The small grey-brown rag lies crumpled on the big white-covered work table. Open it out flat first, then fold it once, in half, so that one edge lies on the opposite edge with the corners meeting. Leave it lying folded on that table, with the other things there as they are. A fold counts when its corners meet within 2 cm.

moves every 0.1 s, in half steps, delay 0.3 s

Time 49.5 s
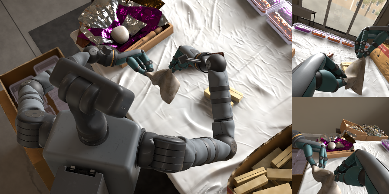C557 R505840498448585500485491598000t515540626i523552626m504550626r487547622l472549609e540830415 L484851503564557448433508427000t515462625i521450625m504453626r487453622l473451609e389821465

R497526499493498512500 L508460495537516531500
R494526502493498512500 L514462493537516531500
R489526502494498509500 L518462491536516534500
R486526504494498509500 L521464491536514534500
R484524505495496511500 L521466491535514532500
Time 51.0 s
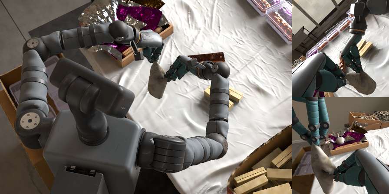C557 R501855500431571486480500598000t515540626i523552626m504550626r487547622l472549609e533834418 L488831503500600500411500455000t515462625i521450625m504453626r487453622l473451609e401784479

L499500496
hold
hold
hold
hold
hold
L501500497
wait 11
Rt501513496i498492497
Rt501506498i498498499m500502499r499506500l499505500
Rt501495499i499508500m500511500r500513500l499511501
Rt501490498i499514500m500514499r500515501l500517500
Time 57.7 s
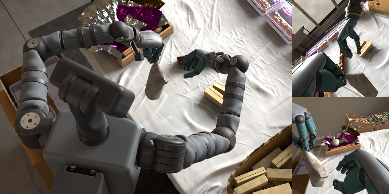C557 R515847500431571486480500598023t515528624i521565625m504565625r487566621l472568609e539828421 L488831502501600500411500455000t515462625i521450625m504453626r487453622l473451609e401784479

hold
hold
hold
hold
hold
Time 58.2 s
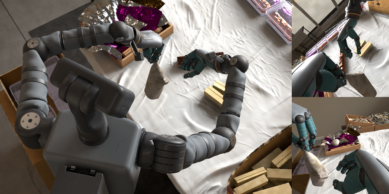C557 R515847500431571486480500598023t515528624i521565625m504565625r487566621l472568609e539828421 L488831502501600500411500455000t515462625i521450625m504453626r487453622l473451609e401784479

hold
hold
hold
hold
hold
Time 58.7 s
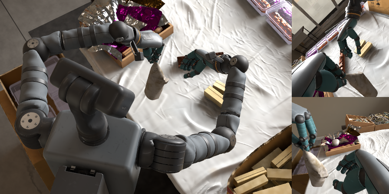C557 R515847500431571486480500598023t515528624i521565625m504565625r487566621l472568609e539828421 L488831502501600500411500455000t515462625i521450625m504453626r487453622l473451609e401784479

Re483508511
Re469514518
Re465514520
Re467512522 L499500498
Re467510522
Re473504518
hold
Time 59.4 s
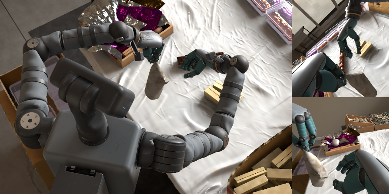C557 R515847500431571486480500598023t515528624i521565625m504565625r487566621l472568609e534830423 L488831502501600500411500455000t515462625i521450625m504453626r487453622l473451609e401784479

hold
hold
hold
R499500498 L499498498501502502500
R499502498499502506500 L499496498503508501500
R499508498499506513500 L497494499504516499500
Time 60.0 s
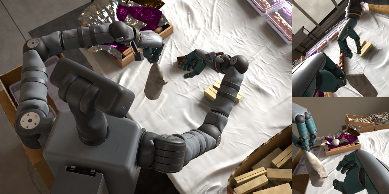C557 R515847500431571486480500598023t515528624i521565625m504565625r487566621l472568609e529832426 L488831502501600500411500455000t515462625i521450625m504453626r487453622l473451609e401784479

R498514497500510522500 L494490499506526498500
R498520497500514526500 L493486500509536499500
R498522497501516531500 L492484503510542501500
R498524497499514532500 L492484503510544501500
R496524498499514532500 L494484502510544501500
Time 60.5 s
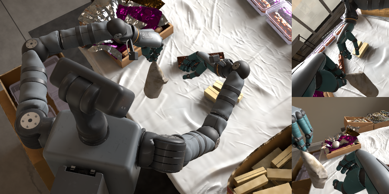C557 R515849500422562490486498599023t515528624i521565625m504565625r487566621l472568609e527834425 L487829503501600504405502470000t515462625i521451625m504453626r487453622l473451609e400785478

R496524498499516532500 L492484503510544501500
R498524497499516532500 L491484501509544499500
R496524498499516532500 L491484501511544498500
R495524496499516532500 L492484503512544500500
R495522496500514529500 L492486503510540501500
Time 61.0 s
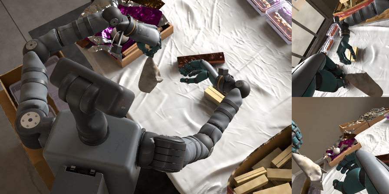C557 R513855500407536502501497600023t515528624i521565625m504565625r487566621l472568609e523839421 L485825505504599512401503512000t515462625i521451625m504453626r487453622l473451609e400786478

R496516498500510522500 L494488499507530500500
R496510498500506514500 L496492498506520501500
R499504498500504507500 L497496499503510501500
hold
hold
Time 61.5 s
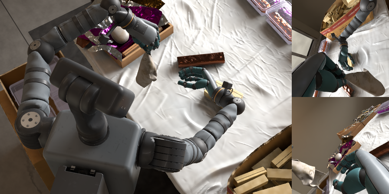C557 R512860501402511514514500599023t515528624i521565625m504565625r487566621l472568609e518841419 L484821506510598518411501545000t515462625i521451625m504453626r487453622l473451609e404787479

hold
hold
hold
hold
hold
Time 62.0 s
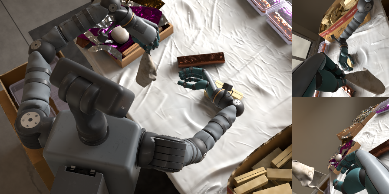C557 R512860501402509515515500599023t515528624i521565625m504565625r487566621l472568609e517842419 L484821506511598518412501548000t515462625i521451625m504453626r487453622l473451609e404787479

hold
hold
hold
hold
hold
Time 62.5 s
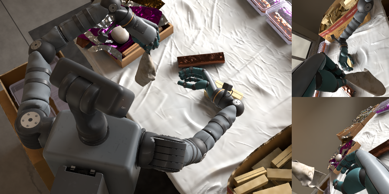C557 R512860501402509515515500599023t515528624i521565625m504565625r487566621l472568609e517842419 L484821506510598518412501547000t515462625i521451625m504453626r487453622l473451609e404787479

hold
hold
hold
hold
hold
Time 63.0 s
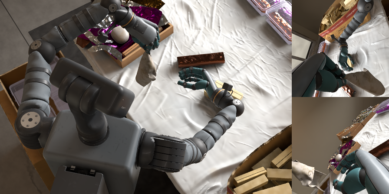C557 R512860501402509515515500599023t515528624i521565625m504565625r487566621l472568609e517842419 L484821506510598518412501547000t515462625i521451625m504453626r487453622l473451609e404787479

hold
hold
hold
hold
hold
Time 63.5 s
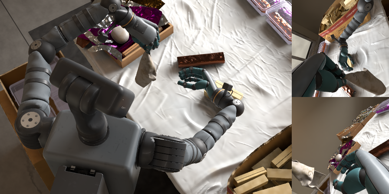C557 R512860501402509515515500599023t515528624i521565625m504565625r487566621l472568609e517842419 L484821506510598518412501547000t515462625i521451625m504453626r487453622l473451609e404787479

hold
hold
hold
hold
hold
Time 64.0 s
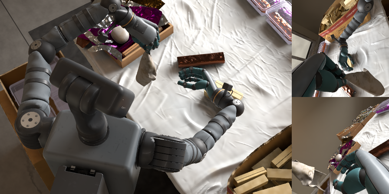C557 R512860501402509515515500599023t515528624i521565625m504565625r487566621l472568609e517842419 L484821506510598518412501547000t515462625i521451625m504453626r487453622l473451609e404787479

hold
hold
hold
hold
hold
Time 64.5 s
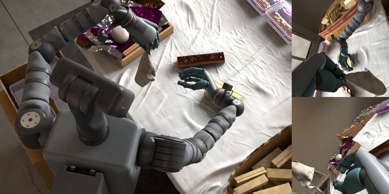C557 R512860501402509515515500599023t515528624i521565625m504565625r487566621l472568609e517842419 L484821506510598518412501547000t515462625i521451625m504453626r487453622l473451609e404787479

hold
hold
hold
hold
hold
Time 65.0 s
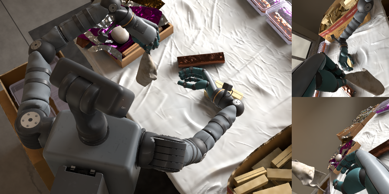C557 R512860501402509515515500599023t515528624i521565625m504565625r487566621l472568609e517842419 L484821506510598518412501547000t515462625i521451625m504453626r487453622l473451609e404787479

hold
hold
hold
hold
hold
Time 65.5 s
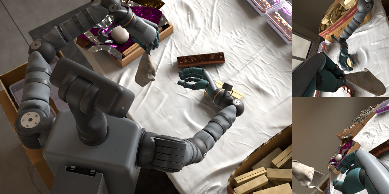C557 R512860501402509515515500599023t515528624i521565625m504565625r487566621l472568609e517842419 L484821506510598518412501547000t515462625i521451625m504453626r487453622l473451609e404787479

hold
hold
hold
R491496504501504502500
R482492512501508504500
R464492521502510506500
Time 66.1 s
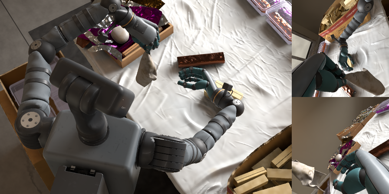C557 R512860501402509515515500599023t515528624i521565625m504565625r487566621l472568609e517842419 L484821506510598518412501547000t515462625i521451625m504453626r487453622l473451609e404787479

R453494526503512508500
R457496519
R471498507
R487498502
hold
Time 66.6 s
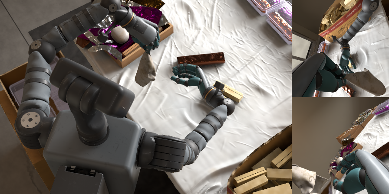C557 R505858506403504522522500597023t515528624i521565625m504565625r487566621l472568609e510844419 L484821506510598518412501547000t515462625i521451625m504453626r487453622l473451609e404787479

hold
R501500497
R498500497
R487500502
R473502506
R459502510e484504498
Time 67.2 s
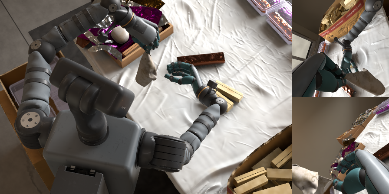C557 R501858507403504523523500597023t515528624i521565625m504565625r487566621l472568609e507844419 L484821506510598518412501547000t515462625i521451625m504453626r487453622l473451609e404786479

R452502510e488506493 Le503494501
R458502509e496504493
R468502506e499500496
R485502503e502498499
R494500499
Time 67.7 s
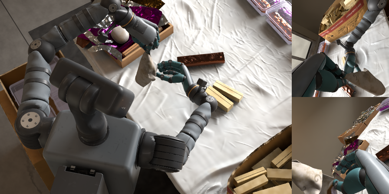C557 R491859510403504523523500597023t515528624i521565625m504565625r487566621l472568609e504846418 L484821506510598518412500547000t515462625i521451625m504453626r487453622l473451609e404786479

hold
R501498497
hold
hold
hold
R503498498
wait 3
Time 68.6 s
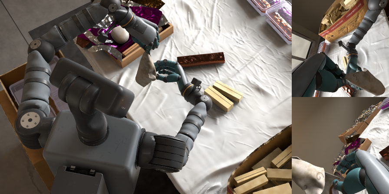C557 R488859511403504523523500597023t515528624i521565625m504565625r487566621l472568609e504846417 L484821506510598518412501547000t515462625i521451625m504453626r487453622l473451609e404786479

R494502499t500505500i500496500m500496500r500496500l500495500
R488506500
Rt500504500i500496500m500495500r500496500l500495500
Rt500504500i500496500m500495500r500496500l500495500
Rt500504500i500496500m500495500r500496500l500495500
Rt500504500i500496500m500495500r500496500l501495500
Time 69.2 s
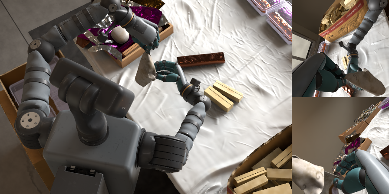C557 R487860511403504523523500597015t515532624i521562625m504562625r487562621l472563609e503846417 L484821506510598518412501547000t515462625i521451625m504453626r487453622l473451609e404786479

Rt500504500i500496500m500495500r500496500l501495500
Rt500504500i500496500m500495500r500495500l500495500
Rt500504500i500496500m500496500r500495500
Rt500504500i500495500m500496500r500495500l500497500
Rt500504500i500495500m500495500r500495500l500495500
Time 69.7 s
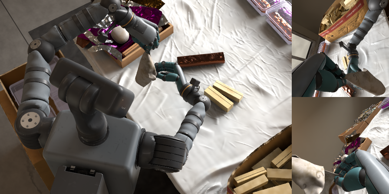C557 R487860511403504523523500597002t515538624i521556625m504554625r487556621l473556609e503846417 L484821506510598518412501547000t515462625i521451625m504453626r487453622l473451609e404786479

Rt500506500i500494499r500495500
Rt500507499i500494498
Rt500505498i499495498
Rt500509496i499493497m500497498
Rt501512496i499491497m501496498
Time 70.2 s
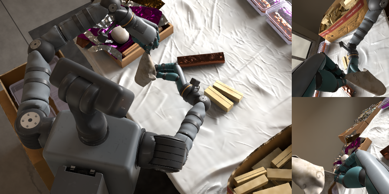C557 R487860511403504523523500597000t515540626i522553626m504549626r487548622l472549609e503846417 L484821506510598518412501547000t515462625i521451625m504453626r487453622l473451609e404786479

hold
hold
hold
hold
hold
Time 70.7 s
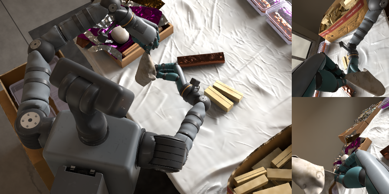C557 R487860511403504523523500597000t515540625i522552626m505547625r487547621l472549609e503846417 L484821506510598518412501547000t515462625i521451625m504453626r487453622l473451609e404786479

hold
hold
hold
hold
hold
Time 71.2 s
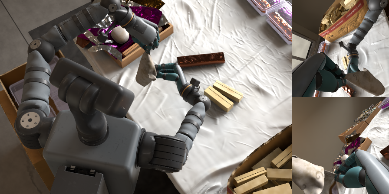C557 R487860511403504523523500597000t515541625i522552626m505546625r487547621l472549609e503846417 L484821506510598518412501547000t515462625i521451625m504453626r487453622l473451609e404786479

Rt501511496
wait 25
L499500496
R504498492498502494500 L498504494
R510496486496504486500e515508476 L492510491501496497500
R520496475492504474500e536512457 L486518485499492496500
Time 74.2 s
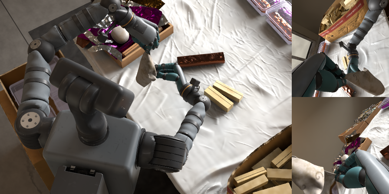C557 R487860511403504523523500597000t515541625i522552626m505545625r487547621l472549609e503846417 L484821506510598518412501547000t515462625i521451625m504453626r487453622l473451609e404786479

R526492466490504463500e555510445 L481526482499490496500
R529490460487506458500e563504442 L478532481501488494500
R527490458488506456500e553498449 L476532478500486493500
R527490461488506456500e541494461 L476534478499486491500
R524490463488506456500i498491497 L479538478500488493500
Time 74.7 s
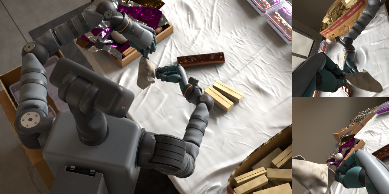C557 R491860507406524525526500596000t515542625i522552626m505545625r487547621l472549609e510848408 L481825504512597519410503543000t515462625i521451625m504453626r487453622l473451609e398789478

R521492462488506456500 L481542479500488493500
R521492462488506456500 L483544478500486493500
R518492462486506457500 L485546477500486493500
R516492463486506454500 L487548477500488493500
R512492463486506454500 L487550477498488494500
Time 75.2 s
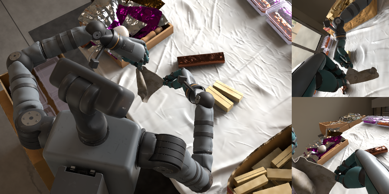C557 R499859496427564525533499595000t514541625i522552626m505546625r487547621l472549609e522847396 L475835498517596521405510531000t515462625i521451625m504453626r487453622l473451609e384795474

R512492463488506456500 L489552476500486493500
R511492466487506458500 L490552478500486493500
R511494469488506460500 L491548479500488493500
R506496477492504469500 L495536484499492496500e491514489
R505498485494502480500 L497522488501496497500e494506494
